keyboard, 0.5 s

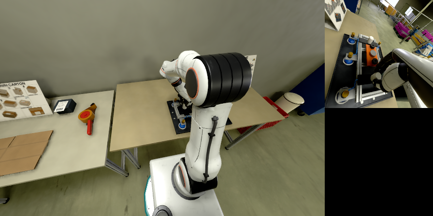R 168 590 521, 0 100 1, 94 0 -35, 23, tips 21 43 177, 34 86 177, 9 88 178, -15 61 79, -31 60 72. Base. Camera 725, 0 78 63, 100 0 0

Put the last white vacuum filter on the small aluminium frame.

> e56 x15
